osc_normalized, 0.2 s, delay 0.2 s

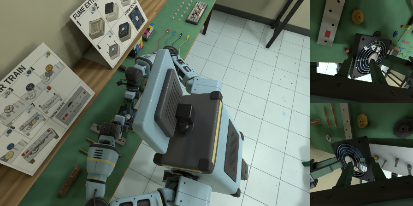R 443 -109 942, 0 55 -83, 1 -83 -55, 42. L 442 -12 943, 1 -53 -85, 1 -85 53, 42. Base. Camera 174 317 1892, 13 -46 -88, -96 -28 0

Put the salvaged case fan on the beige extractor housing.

[0.000, 0.000, 0.000, 0.000, 0.000, 0.000, 0.27, 0.000, 0.000, 0.000, 0.000, 0.000, 0.000, 0.27, -0.006, -0.050, -0.010]
